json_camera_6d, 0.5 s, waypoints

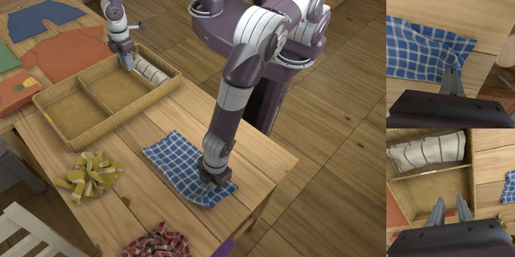R -254 -248 1009, 1 61 79, 69 57 -44, 30. L 60 180 830, -1 64 77, 69 56 -46, 2. Base. Camera 831, -1 -61 -79
{"right": {"position": [-0.254, -0.248, 1.009], "rotation": [0.721, -0.553, 0.417, 0.693, 0.568, -0.444], "gripper": 0.030}, "left": {"position": [0.060, 0.180, 0.830], "rotation": [0.722, -0.526, 0.450, 0.692, 0.560, -0.455], "gripper": 0.002}, "base": [0.000, 0.000, 0.000]}

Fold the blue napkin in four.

{"right": {"position": [-0.254, -0.248, 1.009], "rotation": [0.721, -0.553, 0.417, 0.693, 0.568, -0.444], "gripper": 0.030}, "left": {"position": [0.052, 0.154, 0.815], "rotation": [0.722, -0.506, 0.472, 0.692, 0.549, -0.470], "gripper": 0.002}, "base": [0.000, 0.000, 0.000]}
